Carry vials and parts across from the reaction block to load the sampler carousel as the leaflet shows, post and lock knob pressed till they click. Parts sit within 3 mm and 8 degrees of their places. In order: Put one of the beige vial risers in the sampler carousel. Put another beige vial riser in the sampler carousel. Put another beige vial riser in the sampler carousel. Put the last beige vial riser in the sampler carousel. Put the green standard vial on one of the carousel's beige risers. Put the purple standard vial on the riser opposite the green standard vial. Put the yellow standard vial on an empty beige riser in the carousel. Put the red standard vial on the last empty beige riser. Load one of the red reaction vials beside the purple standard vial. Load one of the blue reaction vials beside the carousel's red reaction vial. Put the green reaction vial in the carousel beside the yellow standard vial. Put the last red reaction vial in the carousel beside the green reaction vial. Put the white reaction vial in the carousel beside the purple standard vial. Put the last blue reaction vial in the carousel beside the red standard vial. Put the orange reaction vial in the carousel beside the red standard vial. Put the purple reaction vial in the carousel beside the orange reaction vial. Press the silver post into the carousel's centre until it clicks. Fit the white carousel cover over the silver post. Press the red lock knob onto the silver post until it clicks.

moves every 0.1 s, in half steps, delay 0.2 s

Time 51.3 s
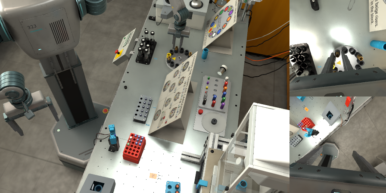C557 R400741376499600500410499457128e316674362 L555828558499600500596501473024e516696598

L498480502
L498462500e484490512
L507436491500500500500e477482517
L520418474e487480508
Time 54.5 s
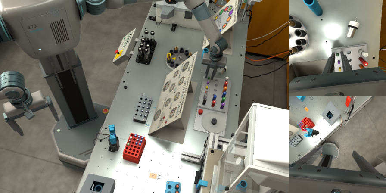C557 R400741376499600500410499457128e316673362 L599832502500600500596500473024e549711547

L498498500500500500476
hold
L498496500
hold
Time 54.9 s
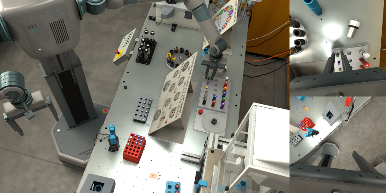C557 R400741377499600500410499457128e316673362 L599833502500600500596500473024e549712546

hold
L496482499
L496466499
L496442501
L495420503
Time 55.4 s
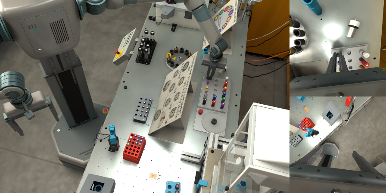C557 R400741376499600500410499457128e316673362 L599833502499600500596501473010e549712546

L490398517
L479384535
Re504502499 L461390563e456464603
L446408587
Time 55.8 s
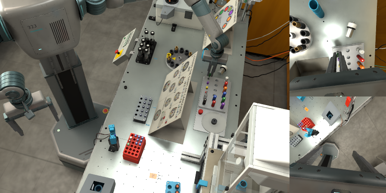C557 R400741376499600500410499457128e316673362 L599823502500600500596500473010e547708552

L433438610
L426466625
L426486631e424480611
L426500631
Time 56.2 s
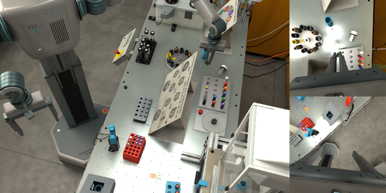C557 R400741377499600500410499457128e316673362 L593808513500600500596500473010e540702569

L428518625
L434534616
L447548594
L463552564
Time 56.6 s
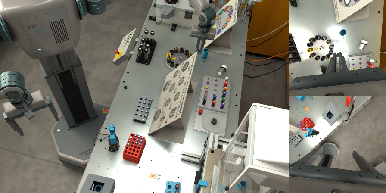C557 R400741377499600500410499457128e316673362 L582807533500600500596500473010e528699585

L479546537e495508505
L489534519
L495520507
hold
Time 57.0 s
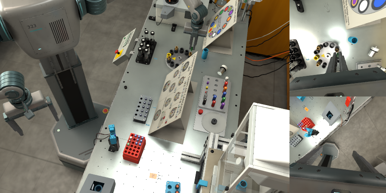C557 R400741377499600500410499457128e316673362 L575815545499600500596501473010e523697590

hold
hold
hold
hold
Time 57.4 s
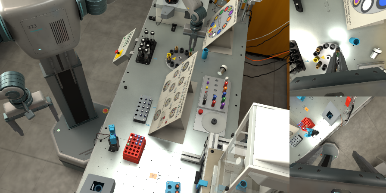C557 R400741376499600500410499457128e316673362 L575818546499600500596501473010e524698590

L498504500
L498512500
L496520499
L496524499
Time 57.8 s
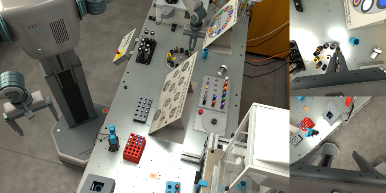C557 R400741376499600500410499457128e316673362 L575818546499600500596501473010e524698590

L496524501
L498522502
hold
L498506502
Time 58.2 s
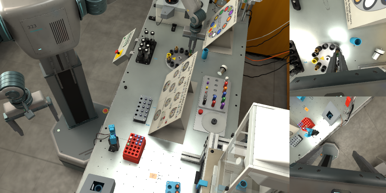C557 R400741376499600500410499457128e316673362 L575821546499600500596501473010e525699588

hold
hold
hold
hold
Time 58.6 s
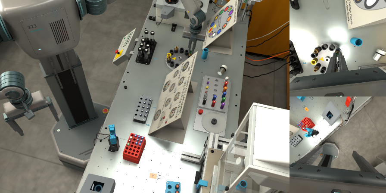C557 R400741376499600500410499457128e316673362 L575823546499600500596501473010e526699587

L498498500500500500514
hold
hold
hold
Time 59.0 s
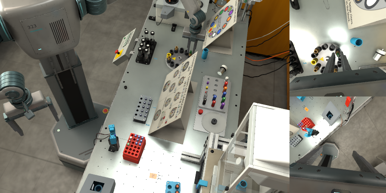C557 R400741376499600500410499457128e316673362 L575823546499600500596501473024e526699587

L496494501
L498480502
L498460502
L508434489e481490520
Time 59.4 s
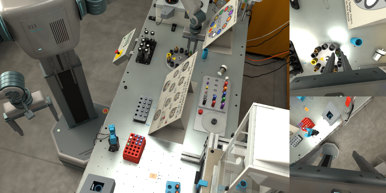C557 R400741376499600500410499457128e316673362 L575823546499600500596501473024e526700587

L518416472
L534412446
L551424422
L566448398
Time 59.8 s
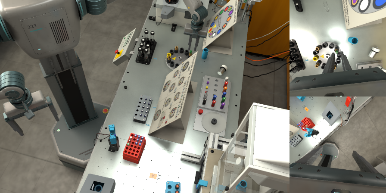C557 R400741377499600500410499457128e316673362 L577814544500600500596500473024e524698590

L574470383e572524415
L574494371
L569510364
L561526361
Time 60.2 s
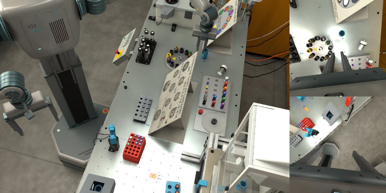C557 R400741376499600500410499457128e316673362 L587806529499600500596501473024e530699582

L549540359
L532560367
L516576381
L500580411
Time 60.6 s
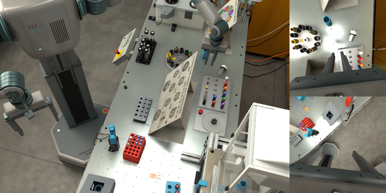C557 R400741376499600500410499457128e316673362 L596811507499600500596501473024e542703564

L494574443
L490558470
L490540486
L493522495
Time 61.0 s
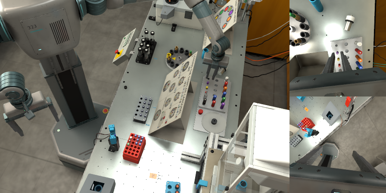C557 R401741376499600500410499457128e316673362 L598822494499600500596501473024e549708547

hold
hold
hold
hold
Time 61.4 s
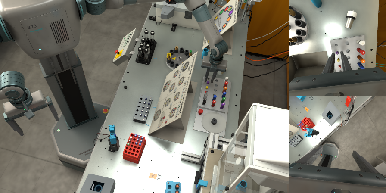C557 R400741377499600500410499457128e316673362 L597827492499600500596501473024e549710544

hold
hold
hold
L496496501
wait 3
L498510502
L497522504
L495530505
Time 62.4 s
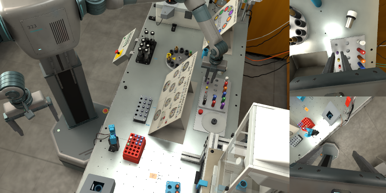C557 R400741376499600500410499457128e316673362 L596827492499600500596501473024e549710544

L495528503
L494518503
hold
hold
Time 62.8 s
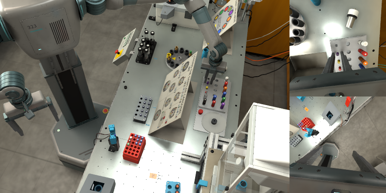C557 R400741376499600500410499457128e316673362 L596831493499600500596501473024e550712542

L496498501500500498476
L498498502
hold
hold
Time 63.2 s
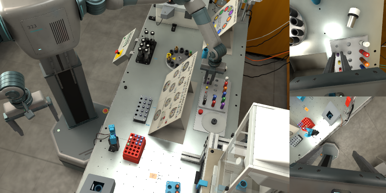C557 R400741376499600500410499457128e316673362 L596832493500600500596500473010e550712542

L498496502
L496484501
L496466501
L498436502
L501410508
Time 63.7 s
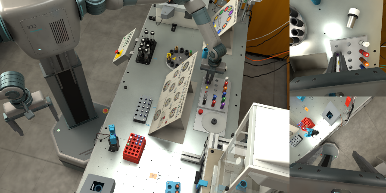C557 R400741376499600500410499457128e316673362 L596832493500600500596500473010e550712542

L503386523
L501370538
L488372559500500502500
L467382578
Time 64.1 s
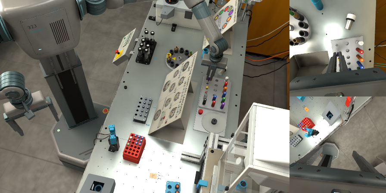C557 R400741376499600500410499457128e316673362 L597821494500600500596500473010e548708549

Re504502499 L439404591e441478619
L412426597
L386450596
L370470591
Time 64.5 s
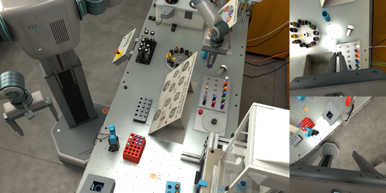C557 R401741376499600500410499457128e316673362 L594803504500600500596500473010e542702565

L363486588e414486609
L361500586
L360516582
L360528580
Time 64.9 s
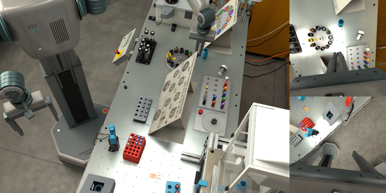C557 R400741377499600500410499457128e316673362 L576797518501600500596499473010e529700584

L365544572e424484566
L378556564e434492556
L400564549
L426564536
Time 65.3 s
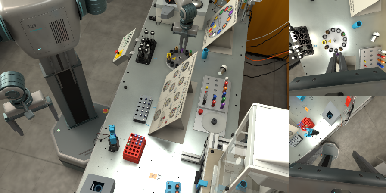C557 R400741377499600500410499457128e316673362 L556800531500600500596500473010e516697597

L455554522
L474540513
hold
L494510503
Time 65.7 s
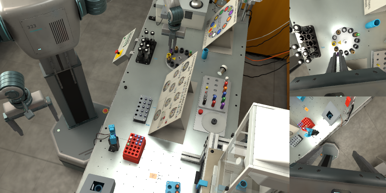C557 R400741377499600500410499457128e316674362 L543810537500600500596500473010e511697601

hold
hold
hold
hold
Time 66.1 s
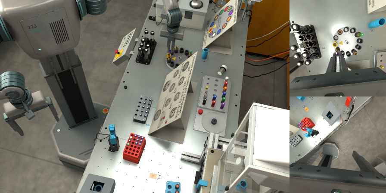C557 R401741376499600500410499457128e316674362 L542813538499600500596501473010e511697601

L498498500
hold
L498498500
L498500498
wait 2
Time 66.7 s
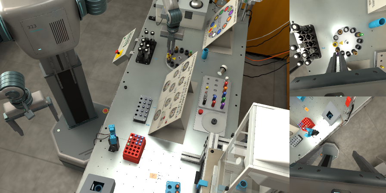C557 R400741376499600500410499457128e316674362 L542813538499600500596501473010e511697601

hold
hold
L496510501
L494522503e506510497
L495532503e511514493
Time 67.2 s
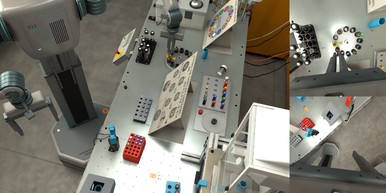C557 R400741376499600500410499457128e316674362 L542814538499600500596501473010e512698601

L496532501
L498532502
L496530501
L498526502
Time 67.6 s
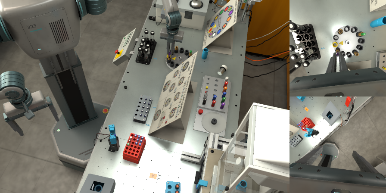C557 R400741376499600500410499457128e316673362 L542818538499600500596501473010e513699600

L495522503
L498514502
hold
hold
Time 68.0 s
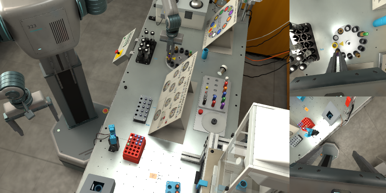C557 R400741376499600500410499457128e316673362 L542822538499600500596501473010e515701598

hold
hold
L498502502500500500515
L498502502500500500514
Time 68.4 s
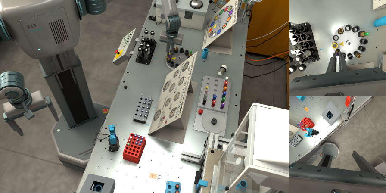C557 R400741376499600500410499457128e316673362 L541823538500600500596500473010e516701598

hold
hold
L496494501
L498480502
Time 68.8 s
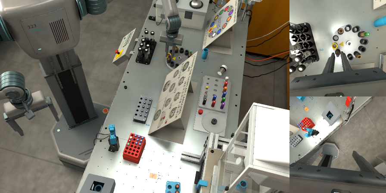C557 R401741376499600500410499457128e316673362 L542824538499600500596501473024e516701598

L502462502e484492512
L512436498e477484517
L527416492e480484515
L554404477
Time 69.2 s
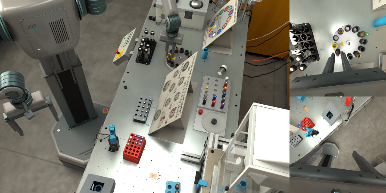C557 R400741376499600500410499457128e316673362 L542821538499600500596501473024e515700598

L578402462
L598414449
L611426438e559508450
L619442429e569514437
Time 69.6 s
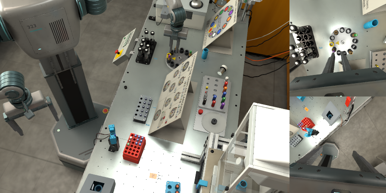C557 R400741377499600500410499457128e316673362 L547810536500600500596500473024e513698600

L621452424e577518426
L618466419e583518412
L615476413e584518404
L606486403
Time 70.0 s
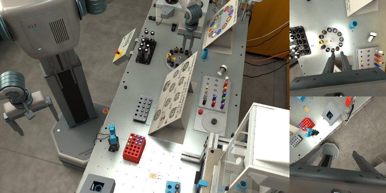C557 R401741376499600500410499457128e317673362 L564800527499600500596501473024e523699591

L597496392
L579510380
L561526377
L541548380
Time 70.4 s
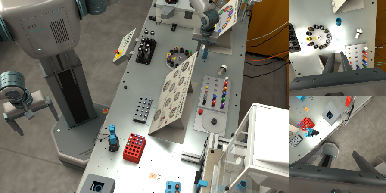C557 R400741376499600500410499457128e316673362 L584796511499600500596501473024e535701576

L525562390
L514568413
L505564436
L501550462
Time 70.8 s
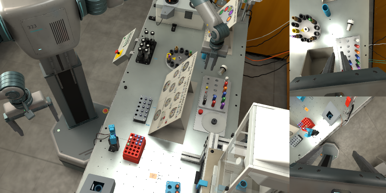C557 R401741376499600500410499457128e316673362 L592802493499600500596501473024e545704557

L501536480
hold
hold
hold
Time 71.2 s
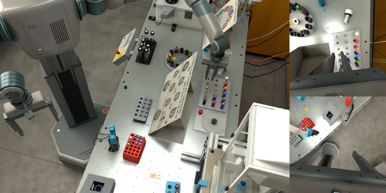C557 R400741376499600500410499457128e316673362 L593811484499600500596501473024e549707547

hold
hold
L498510502
L499526504
L501546504
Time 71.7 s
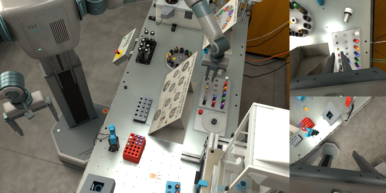C557 R400741376499600500410499457128e316673362 L593813484499600500596501473024e549707546

L501560504
L502568502e510518459
L500568498
L500560500
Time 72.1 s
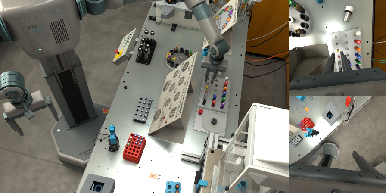C557 R400741376499600500410499457128e316673362 L594818484499600500596501473024e550709544

L498550502
L497538504
L495526503
L498514502
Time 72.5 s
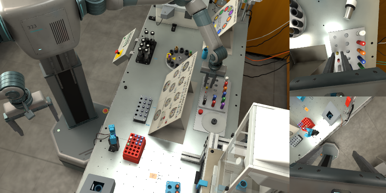C557 R400741376499600500410499457128e316673362 L594829484499600500596501473024e551712539

hold
hold
L498498500500500498476
hold
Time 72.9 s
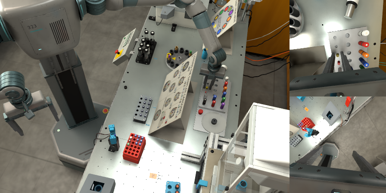C557 R400741376499600500410499457128e316673362 L594832484499600500596501473024e551713537

hold
hold
L498496502
L498482502
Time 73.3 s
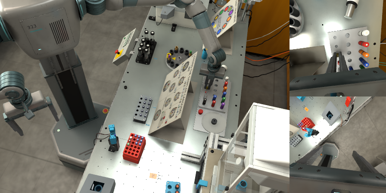C557 R400741376499600500410499457128e316673362 L594832484500600500596500473010e551713537

L496464501
L498436502
L501410504
L505384521
